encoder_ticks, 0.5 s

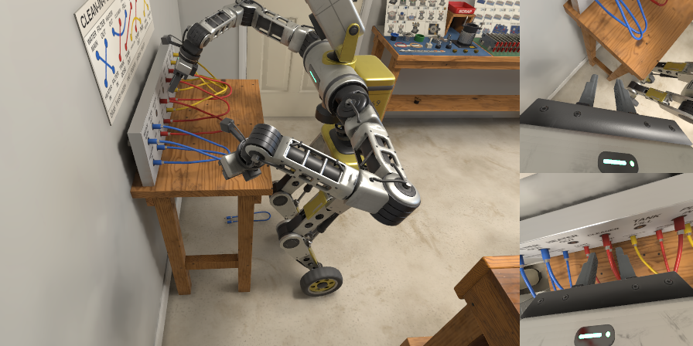R joints 107 39 -100 96 76 -74 65, 567 -175 996, 51 -4 -86, -8 -100 0, 34. L joints 51 86 -33 112 115 -80 -37, 393 310 1014, 24 -51 -83, -90 -43 0, 31. Torso joints 354. Base. Camera 442 920 1590, -14 -71 -69, -99 15 4
3267,2493,905,3145,2908,1201,2784,34,2624,3022,1670,3326,3357,1140,1624,31,354,0,0,2048

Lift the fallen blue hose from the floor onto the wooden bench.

3265,2491,904,3140,2909,1203,2782,34,2625,3017,1670,3323,3354,1137,1625,31,354,-61,0,2047
